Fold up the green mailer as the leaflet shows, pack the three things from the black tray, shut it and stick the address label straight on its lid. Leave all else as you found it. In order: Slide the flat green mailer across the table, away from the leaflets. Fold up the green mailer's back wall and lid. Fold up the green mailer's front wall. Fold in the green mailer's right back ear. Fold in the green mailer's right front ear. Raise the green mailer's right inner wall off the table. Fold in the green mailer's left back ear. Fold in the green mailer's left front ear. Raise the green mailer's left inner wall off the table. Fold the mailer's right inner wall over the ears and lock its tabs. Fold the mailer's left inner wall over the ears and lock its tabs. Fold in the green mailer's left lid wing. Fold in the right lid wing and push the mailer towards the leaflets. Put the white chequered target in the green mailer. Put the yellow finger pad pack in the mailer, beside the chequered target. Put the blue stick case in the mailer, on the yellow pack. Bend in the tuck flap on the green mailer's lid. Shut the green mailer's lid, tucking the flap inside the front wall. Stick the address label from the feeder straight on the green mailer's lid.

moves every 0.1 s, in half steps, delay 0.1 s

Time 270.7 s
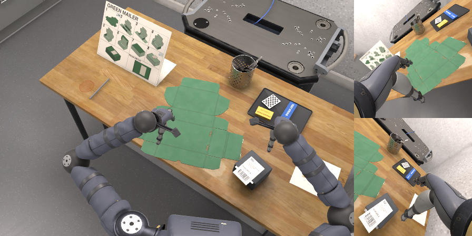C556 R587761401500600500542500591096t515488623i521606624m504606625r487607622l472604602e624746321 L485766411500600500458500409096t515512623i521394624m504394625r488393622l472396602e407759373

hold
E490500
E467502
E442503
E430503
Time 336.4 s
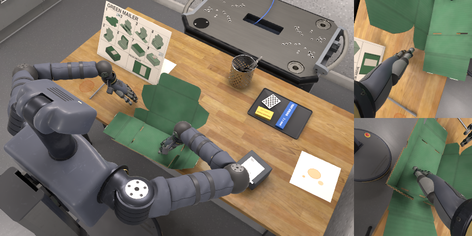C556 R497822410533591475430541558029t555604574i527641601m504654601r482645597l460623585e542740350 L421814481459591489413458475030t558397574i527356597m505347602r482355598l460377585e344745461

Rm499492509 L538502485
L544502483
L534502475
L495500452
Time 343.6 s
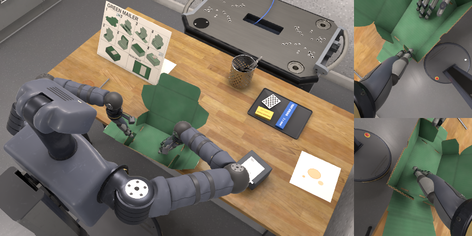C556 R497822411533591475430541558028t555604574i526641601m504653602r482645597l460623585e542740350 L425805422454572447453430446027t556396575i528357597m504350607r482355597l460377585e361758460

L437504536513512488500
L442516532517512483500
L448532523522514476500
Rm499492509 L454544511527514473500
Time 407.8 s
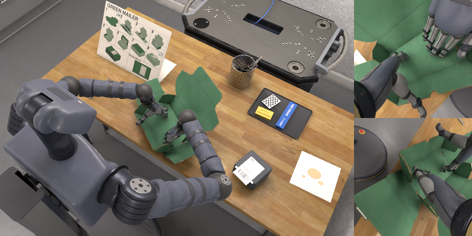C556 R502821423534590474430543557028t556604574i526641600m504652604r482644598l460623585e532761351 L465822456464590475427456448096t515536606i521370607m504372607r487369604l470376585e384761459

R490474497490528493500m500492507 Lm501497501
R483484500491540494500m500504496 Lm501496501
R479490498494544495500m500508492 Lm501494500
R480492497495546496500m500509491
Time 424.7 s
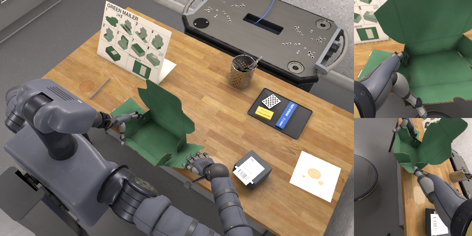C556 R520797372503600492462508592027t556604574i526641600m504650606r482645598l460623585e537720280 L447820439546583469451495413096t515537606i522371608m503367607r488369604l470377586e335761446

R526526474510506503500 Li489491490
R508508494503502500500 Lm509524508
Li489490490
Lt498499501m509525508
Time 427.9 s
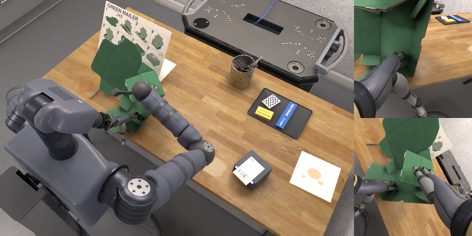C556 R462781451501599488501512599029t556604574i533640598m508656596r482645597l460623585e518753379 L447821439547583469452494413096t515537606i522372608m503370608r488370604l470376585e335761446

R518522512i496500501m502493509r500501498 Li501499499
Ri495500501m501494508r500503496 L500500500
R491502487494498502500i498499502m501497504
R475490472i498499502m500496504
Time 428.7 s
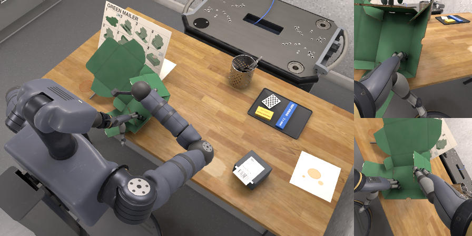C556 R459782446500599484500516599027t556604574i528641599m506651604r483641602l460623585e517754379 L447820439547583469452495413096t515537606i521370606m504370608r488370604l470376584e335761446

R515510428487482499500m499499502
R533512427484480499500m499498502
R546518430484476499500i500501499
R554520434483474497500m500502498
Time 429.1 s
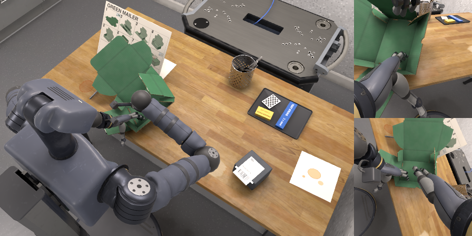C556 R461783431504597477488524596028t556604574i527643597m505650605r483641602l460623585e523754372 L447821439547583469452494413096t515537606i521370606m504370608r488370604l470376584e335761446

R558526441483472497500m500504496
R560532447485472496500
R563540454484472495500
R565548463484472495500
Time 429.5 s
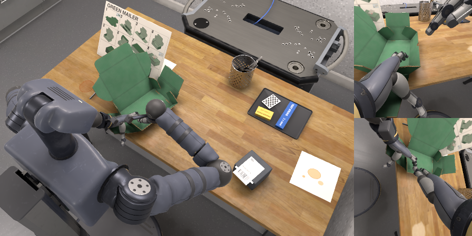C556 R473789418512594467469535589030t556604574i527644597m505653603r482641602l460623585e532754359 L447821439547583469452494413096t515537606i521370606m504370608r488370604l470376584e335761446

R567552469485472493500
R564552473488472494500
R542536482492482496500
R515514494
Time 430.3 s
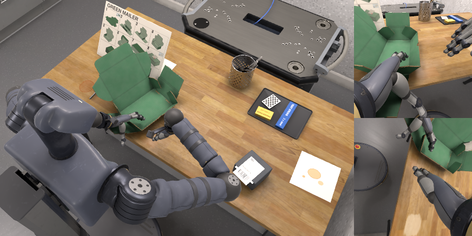C556 R490801409526588461451547574030t556604574i527644597m505653602r482641602l460623585e538753348 L447821439547583469452494413096t515537606i521370606m504370608r488370604l470376584e335761446

Rt509494503i499496504m500499501
Rt522470519i498489512m500489510r500501499l500499501
Rt516441537i496474522m499473519r502489509l503496506
Rt483417545i496473520m499467518r504474517l507490511
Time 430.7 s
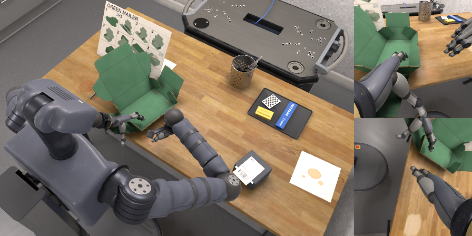C556 R490801409526588461451547574034t567596579i526639602m505650606r483641602l460622585e538753348 L447821439547583469452494413096t515537606i521370606m504370608r488370604l470376584e335761446

Rt446415532i497475515m500471512r504470516l510484515
Rt446443513m500482505r503479508l508489510
Rt469470500i499493503m500488502r501490502
Rt489488497m500494500l502496503
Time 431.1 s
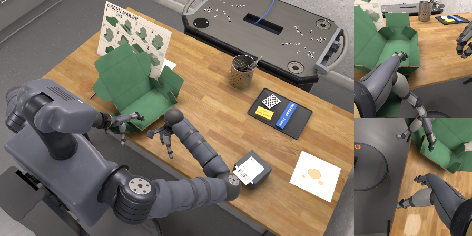C556 R490801409526588461451547574096t530500626i522608623m504612625r487610621l470608600e538753348 L447821439547583469452494413096t515537606i521370606m504370608r488370604l470376584e335761446

Rt493495498l501499501
R501500504501500502500t494504500i500496501m500496500r500496500l501496503 L500498500
R502500533515496514500t497513501i500488501m500488500r500488500l501490505 L500484500
R504500566531494529500t499515501i500487501m500488500r500487500l500491505 L500468500
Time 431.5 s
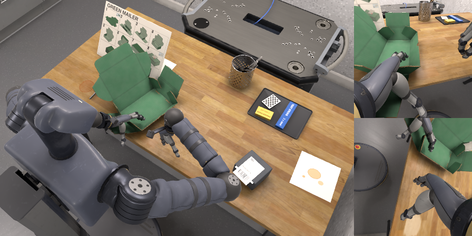C556 R490801410525589461451546574096t516490623i521605625m504606625r487605621l472604603e538753348 L447820439547583469452494413096t515537606i521370606m504370608r488370604l470376584e335761446

R507500581539492536500t500512500i500488500m500488500r500487500l500492504 L500460500
R508500583541492537500t500511500i500488500m500488500r500487500l500494503 L500458503
R508500586543492538500t500513500i500488500m500488500r500487500l501491502 L499458506
R506502587543492538500t500513500i500488500m500488500r500488500l501489501 L499460506
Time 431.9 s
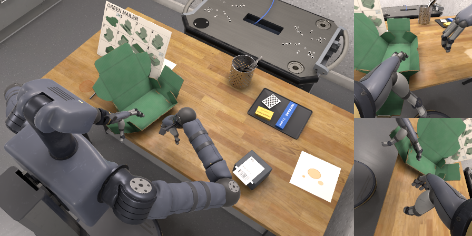C556 R490801427504599486439513578067t515507624i521588625m504589625r487588621l472593608e537757344 L447813439547583469452494413096t515537606i521370606m504370608r488370604l470376584e334758448

R506502587543492538500t500511500i500488500m500488500r500488500l500487500 L499462508e496474515
R505504585541492540500t500509500i500489500m500488500r500489500l500488500 L497462512
R503512582539494536500t500502500i500494500m500495500r500495500l500490500 L494464519
R496522577535496531500t500502500i500496500m500495500r500497500l500495500 L494464522
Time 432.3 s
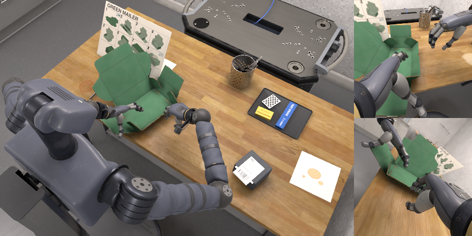C556 R490801447475596515437472572037t515521625i521572626m504573625r487572621l473577609e530765346 L446804441547583469452494413096t515537606i521370606m504370608r488369604l470376584e333753450

R486536569528496525500m500499500l500497500 L492466526
R476546559520496518500t501509498i500495499m500497499 L492468530
R481534536511498509500t500502500i500499500m500499500 L495480521
R494514512t500507498i500496499m500497499 L497492507
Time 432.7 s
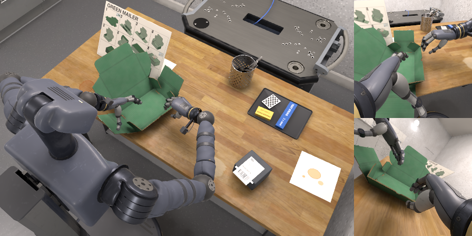C556 R487808463456584533443446561029t515525624i521567625m504570625r487569621l473571609e517774356 L445796447547583469452494413096t515537606i521370606m504370608r488369604l470376584e330747452

Rt499498500i500502500m500499500
hold
Rm500501501
R498500501t500498501
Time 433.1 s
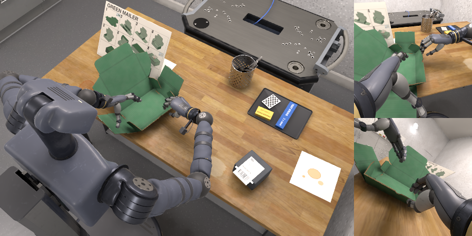C556 R486810464455582534443444560026t515527623i521567625m504568625r487569621l473571609e515775358 L444795448547583469452494413096t515537606i521370606m504370608r488369604l470376584e330745452

hold
R498500501
hold
hold
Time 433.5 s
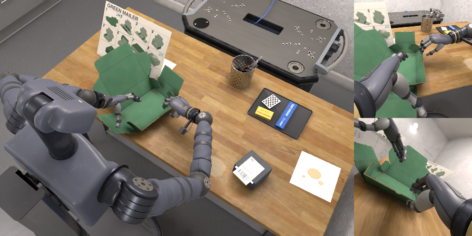C556 R486810464455583534443444560029t515525624i521568625m504569626r487569621l473571609e515775358 L444795448547583469452494413096t515537606i521370606m504370608r488369604l470376584e330746452

R487524512t500504500i500498500m500496500r500497500l500497500
R472548523t500505500i500496500m500494500r500496500l500495500
R471548521t500505500r500496500l500495500 L498502501
R481534514t500505500i500496500m500494500r500496500l500495500
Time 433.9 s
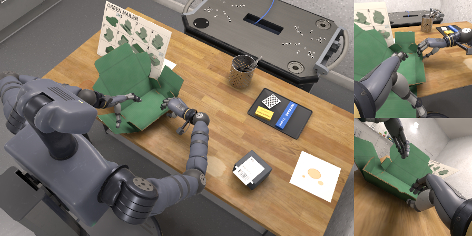C556 R482817467455583534443444560021t515529624i521565625m504564626r487566621l472567609e511776362 L444796448547583469452494413096t515537606i521370606m504370608r488369604l470376584e330746452

R489520508t500504500i500496500m500494500r500496500l500495500
R495510504t500504500i500496500m500494500r500496500l500495500
R498504501t500504500i500496500m500494499r500495500l500495500
Rt500504500i500496500m500494500r500495500l500495500
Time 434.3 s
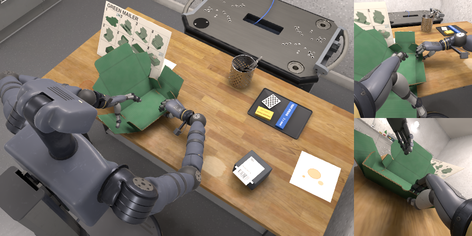C556 R480821469455583534443444560010t515534624i521560625m504557626r487561621l472561609e507777365 L444796448547583469452494413096t515537606i521370606m504370608r488369604l470376584e330746452

Rt500505500i500496500m500495500r500495500l500495500
Rt500505500i500496500m500496500r500495500l500495500
Rt500500499i500495500m500499500r500495500l500496500
Rt500499499i500495500m500499499r500496500
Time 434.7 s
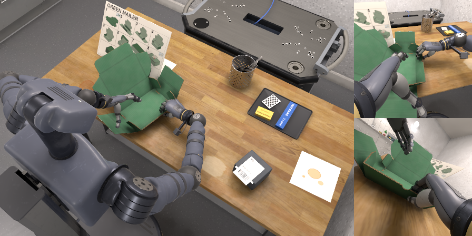C556 R480821469455583534443444560002t515537625i521556625m504553626r487554622l472555609e507777365 L444796448547583469452494413096t515537606i521370606m504370608r488369604l470376584e330746452

Rt500503499i500498500m500498499r500496500l501497500
Rt501515496i500496498m500495498r500495500l500496500
Rt503526490i499491495m500493497r501497499
Rt504532485i499487493m501491495r501495498l501498499
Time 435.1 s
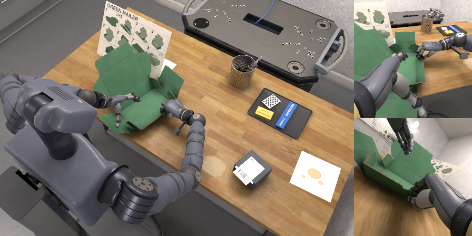C556 R480821469455583534443444560000t515538624i521552625m504552626r487551623l472551610e507777365 L444796448547583469452494413096t515537606i521370606m504370608r488369604l470376584e330746452

Rr501494497l501498499
Rm501491495r501495498l501498499
Ri498487494
R502500499
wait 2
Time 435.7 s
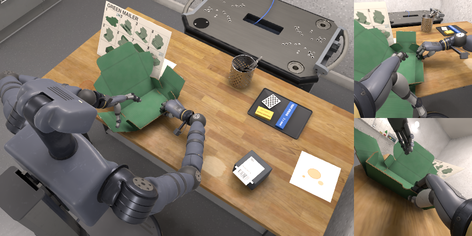C556 R480821469455583534443444560000t515539624i521552624m504551625r488551622l472550609e507777365 L444796448547583469452494413096t515537606i521370606m504370608r488369604l470376584e330746452

hold
R504496485493506493500e528498480
R506492471483510487500
R503492463479512485500
R501494464479516485500
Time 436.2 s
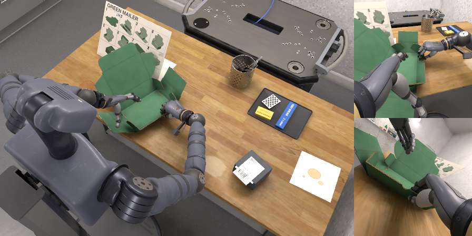C556 R481820466461587531442451565000t515540624i521552624m504551625r488551622l472550609e512776360 L444796448547583469452494413096t515537606i521370606m504370608r488369604l470376584e330745452

R500494463481518487500r501495497
R499494464479518488500 L500500500
R499496464477520489500
R499496464477520489500t502529486r500497499
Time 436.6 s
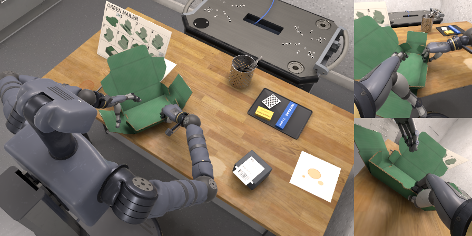C556 R481819457474594521446468578000t516540624i521553625m504551625r488549621l473548609e521772353 L444796448547583469452494413096t515537606i521370606m504370608r488369604l470376584e330746452

R497498465476522490500
R498498467479524491500
R499498464486524495500
R500500458494524499500
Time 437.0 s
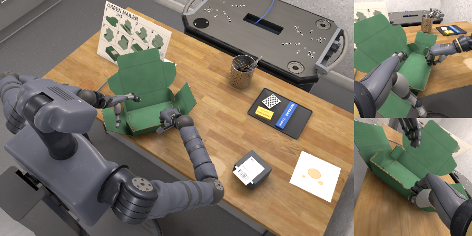C556 R481819449484598509458485590000t516540624i521553625m504551625r488549621l473548609e526769349 L444796448547583469452494413096t515537606i521370606m504370608r488369604l470376584e330746452

R500500456497524500500
R500500458500526500500
R498500460500526500500
R496502461500526500500
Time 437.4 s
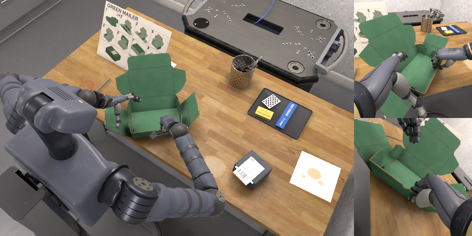C556 R481819440487599509475487596000t516540624i521553625m504551625r487549621l473548609e526773339 L444796448547583469452494413096t515537606i521370606m504370608r488369604l470376584e330746452

R495502462499528498500
R493500463498528501500
R491500464498528501500
R490502465499530498500
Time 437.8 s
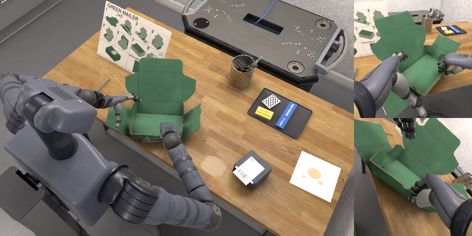C556 R480819432488599512496487599000t516540624i521553625m504551625r487549621l473548609e522778330 L444796448547583469452494413096t515537606i521370606m504370608r488369604l470376584e330746452

R488500469499530498500
R487500472500530500500m501492496r501496498e469524478
R487500475500530500500
R487502475500530500500
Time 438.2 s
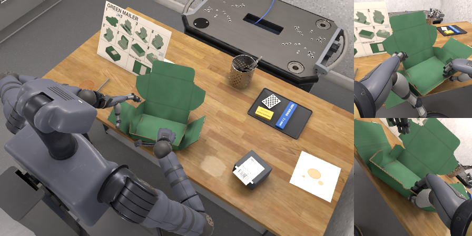C556 R478819425492599514518488598000t516540624i521553625m504551625r488549621l473548609e516784323 L444796448547583469452494413096t515537606i521370606m504370608r488369604l470376584e330746452

R485500476500532500500
R483500480499532498500
R481500487499532498500
R480500490500532500500
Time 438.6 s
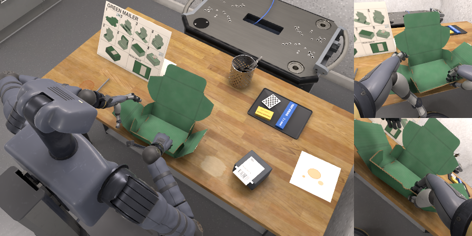C556 R475819420495599516540487591000t516540624i521553625m505551625r488549621l473548609e506790320 L444796448547583469452494413096t515537606i521370606m504370608r488369604l470376584e330746452

R488500494500520500500
hold
hold
hold
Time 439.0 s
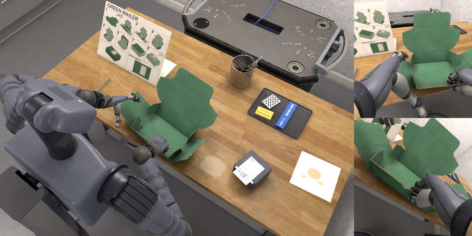C556 R473818419498599517554487583000t516540624i521553625m505551625r488549621l473548609e498793320 L444796448547583469452494413096t515537606i521370606m504370608r488369604l470376584e330746452

hold
R497500500498496501500
R497500500498490501500
R497500500500488500500
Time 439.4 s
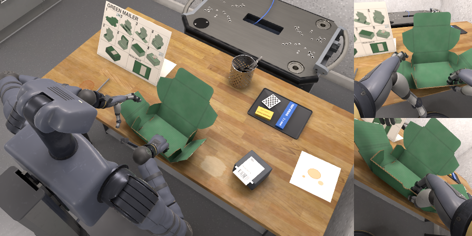C556 R473819419497599516552488584000t516540624i521553625m505551625r488548621l473548609e499793320 L444796448547583469452494413096t515537606i521370606m504370608r488369604l470376584e330746452

R497500500500488500500
R497504500
R500508500t500529486i499484493m499493497 L503502500
R502508503497500502500 L520514508502496499500
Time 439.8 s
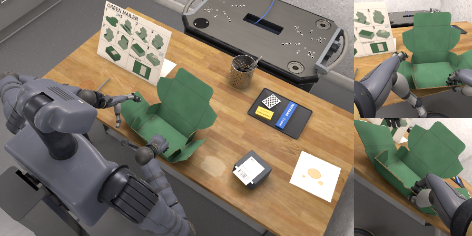C556 R472819419496599516546488588000t516540624i521554625m505551625r488547620l473548609e501792320 L444796448547583469452494413096t515537606i521370606m504370608r488369604l470376584e330746452

R506504508492500506500 L540526518505492496500
R507504510490498507500e512494521 L550532521506490498500
R507506510490498507500 L547532520506490498500
R505506506494500505500 L531520512503492498500
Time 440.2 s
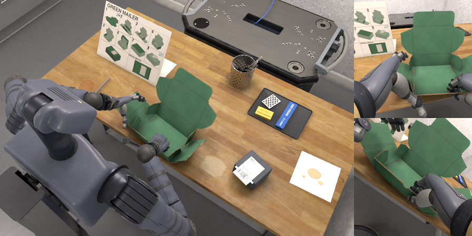C556 R473820420493599512546493588000t517540624i523553625m503550625r488546620l473548609e502791322 L452800451549583473456497410096t515537606i521370606m504370608r488369604l470376584e337753453

Ri497486493r500499500
hold
hold
R500508500 L511516515497508502500
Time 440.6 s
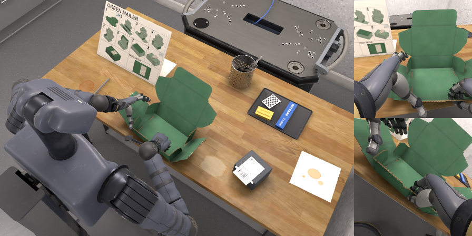C556 R473820420491599509546496589000t517540624i523553625m503550625r488547620l473548609e503791324 L455803452551583476459499409096t515537606i521370606m504370608r488369604l470376584e341758452

R500510500t498529486 L524532530495514504500
R500512500 L529538536492516503500
Rt498528487m501495497 L525536534491516504500e529486523
R500514500 L515530524486516508500
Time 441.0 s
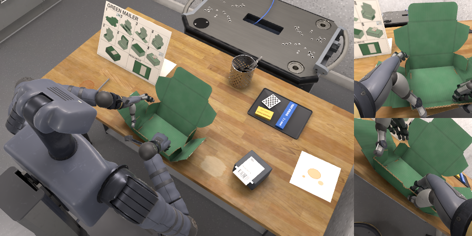C556 R473820420491599510546495589000t517539624i523553624m503550625r488547620l473548609e503791324 L459808457547583469451495413096t515537606i521370606m504370608r488369604l470376584e344757455

L504522512483516510500
L495512496487508507500
L491504484497500502500
L489504478502498499500i498501501m500501501
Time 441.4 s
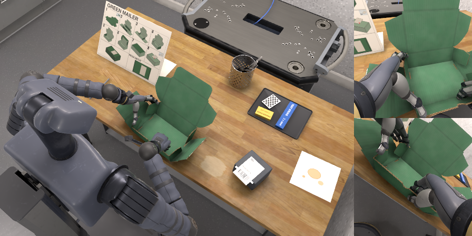C556 R473820420491599510546495589000t517539624i523553624m504550624r488546620l473548609e503791324 L460813459539581456443484419096t515537606i523369606m504369607r488369604l470376584e349753459

L489506478
L489506481
L489508481i497501501m501503502
L489508481
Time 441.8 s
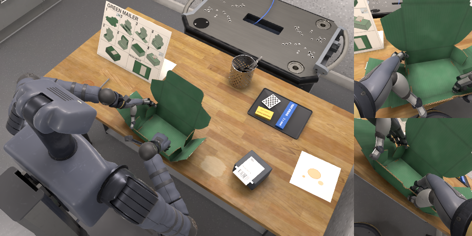C556 R473820420491599510546495589000t517539624i523553624m504550624r488546620l473548609e503791324 L458814454540581458444486418096t515537606i523370607m503368607r488369604l470376584e346754457

L490512480m502504502
L500520483506494498500
L508524487514488492500i496500499m503505503
L509518491511490492500m503505503
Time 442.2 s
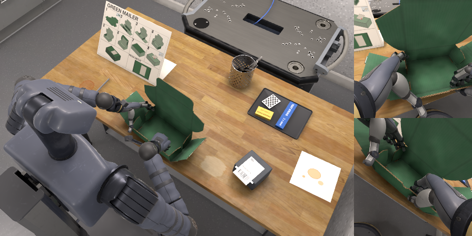C556 R473820420491599510546495589000t517539624i523553624m504550624r488546620l473548609e503791324 L456815451542582461445489417096t515537606i523371608m502368607r488369604l470376584e344757454

L505510496503496498500
Rt497528487m501496499 L503506500m504505503
Li495499499
Lt503498504m505505503
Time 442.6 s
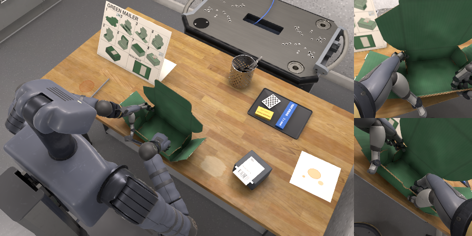C556 R473820420491599510546495589000t516539624i523553624m504550625r488546620l473548609e503791324 L457817450546583469449496414096t515537606i522371608m502369607r488369604l470376584e343762451

Lt505490510
Lt506482513
Lt502480512
Lt505474511
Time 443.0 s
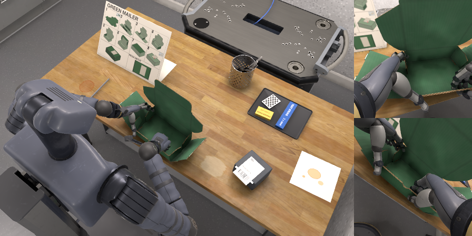C556 R473820420491599510546495588000t517540624i524553625m504550625r488547620l473548609e503791324 L457817450546583469449496414096t521526616i522371608m502368607r488369604l470376584e343761451

R499514498 Lt506471510
Rt496526487i496483493m500494497 Lt506471508
Lt502475505
Lt493484502m504506503
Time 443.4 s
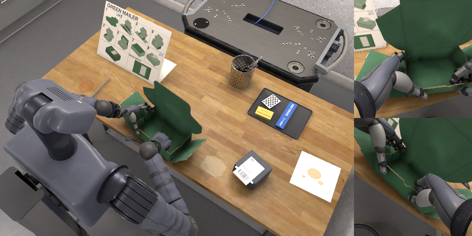C556 R474820421492599510547495588000t517542624i524555625m504551626r488548621l473548609e503791324 L457817450546583468449495414096t524507625i522371607m503368607r488369604l470376584e343761451

Rt496524488m501492496r501496498 Lt493496500
hold
hold
Ri496480490m500493496r500497498 Lt495494502
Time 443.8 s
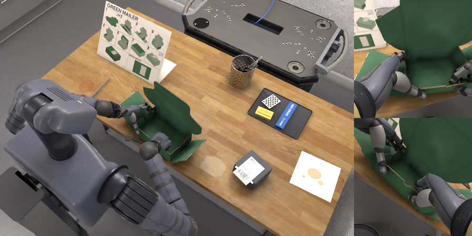C556 R474820421491599510547495588000t517542624i524555626m505551626r488548621l473548609e503791324 L457817449546583468449495414096t521507623i522372608m502369608r488369604l470376584e343761451

Lt501515496
Lt501514496
Rt496524489i499482492 Lt501515494
Lt495508496
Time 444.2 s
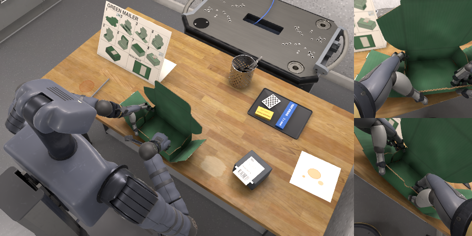C556 R473820421491599510546495589000t515541624i520554625m504551625r487547620l473548609e503791324 L457817450546583468449496414096t521519621i522372608m503370608r488369604l470376584e343761451

hold
Lt496500500
Lm504504502
Lt499498501
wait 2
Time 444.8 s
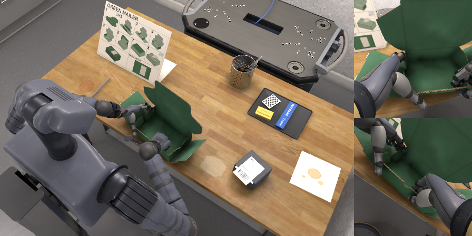C556 R473820421491599510546495589000t515541624i521554625m504551625r487547620l473548609e503791324 L457817450546583469449496414096t516523618i522372608m503370608r488369604l470376584e343761451

R502510499t498513495i499491497m500497499r501499500 L505506504
R502508499t501500500i500499500m500499500r500499500 L506506505
R502506499t500499500i500501500m500501500r500501500l500502500 L507506507e509494509
R502498499t499498500i500503500m500503500r499504500l500503500 L507506507
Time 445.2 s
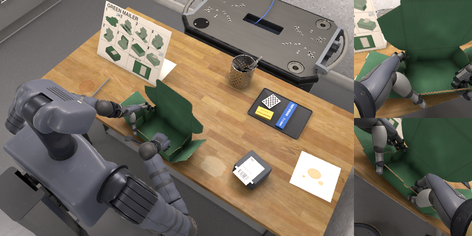C556 R473820420491599510546495589000t517539624i521555626m504551626r487547621l473548608e503791324 L458817450547583469449496414096t516523618i523371608m503370608r488369604l470376584e343762451

R503468498498498501500t499497500i500504500m500504500r500503499l499504500 Lt503499501
R509436496500494500500t499492500i500507500m500507499r500510500l499512501 L502506503t503498501
R522426489503486498500t499484500i500515500m500518500r499520501l499518501 Lt504496501m504503502
R537432483506476498500t500478500i500521500m500520500r500522502l500521501 Lt503493502
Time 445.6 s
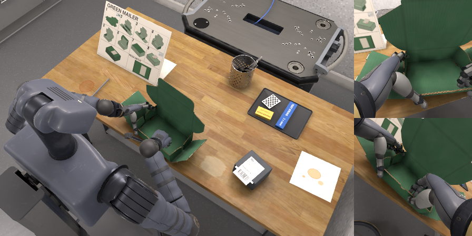C556 R474810419491599509543495590012t515533624i522562626m504558625r487555620l472558609e504790325 L458817451546583469449496414096t518523619i523371608m503370608r488369604l470376584e344761452

R552440477507464500500t500474500i500525500m500521501r500530501l499525501e585444461 Lt504493503
R562446470509456499500t500474500i500526500m500522501r501523501l499527497e599424439
R572454463512452499500i499516499m500518500r501517501l500518496
R575462461512450499500t500490499m500515499r500512499l501511496
